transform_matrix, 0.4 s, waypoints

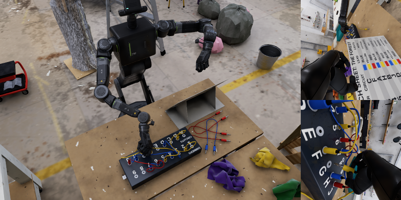R 674 -301 125, 20 -71 -68, 96 27 0, 1, tips 19 36 106, 18 61 107, 6 45 63, -11 43 56, -22 42 51. L 433 301 334, 42 10 -90, -25 97 -1, 16, tips 17 -25 106, 17 -69 108, 7 -44 74, -10 -40 66, -21 -39 59. Base. Camera 1250 -504 1365, -57 28 -77, 47 88 -3
right matrix: -0.181 0.963 0.198 0.674 0.655 0.268 -0.706 -0.301 -0.733 0.002 -0.680 0.125; gripper: 0.001; thumb: 0.019 0.036 0.106; index: 0.018 0.061 0.107; middle: 0.006 0.045 0.063; ring: -0.011 0.043 0.056; little: -0.022 0.042 0.051
left matrix: -0.874 -0.251 0.416 0.433 -0.230 0.968 0.102 0.301 -0.428 -0.006 -0.904 0.334; gripper: 0.016; thumb: 0.017 -0.025 0.106; index: 0.017 -0.069 0.108; middle: 0.007 -0.044 0.074; ring: -0.010 -0.040 0.066; little: -0.021 -0.039 0.059
base: 0.000 0.000 0.000

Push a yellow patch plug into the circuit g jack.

right matrix: -0.167 0.963 0.210 0.673 0.581 0.268 -0.769 -0.303 -0.797 -0.007 -0.604 0.120; gripper: 0.000; thumb: 0.020 0.051 0.097; index: 0.021 0.046 0.098; middle: 0.007 0.045 0.063; ring: -0.010 0.042 0.056
left matrix: -0.874 -0.251 0.416 0.433 -0.230 0.968 0.102 0.301 -0.428 -0.007 -0.904 0.334; gripper: 0.017; thumb: 0.017 -0.024 0.107; ring: -0.010 -0.041 0.066
